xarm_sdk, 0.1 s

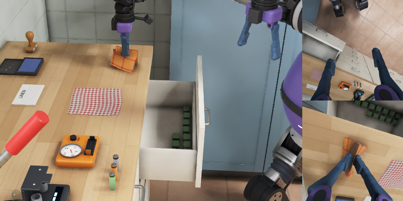R 487 -583 321, 0 0 -100, 71 71 1, 4. L 441 -59 512, 0 0 -100, 0 100 0, 100. Camera 1480 675 1103, -56 -64 -52, -75 66 1
right.set_servo_cartesian([487.3, -583.4, 320.7, 179.7, 0.0, 135.2])
right.set_gripper_position(33)
left.set_servo_cartesian([441.3, -58.9, 511.6, -180.0, 0.0, -179.9])
left.set_gripper_position(850)

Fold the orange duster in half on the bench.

right.set_servo_cartesian([487.2, -583.4, 320.6, 179.7, 0.0, 135.2])
right.set_gripper_position(0)
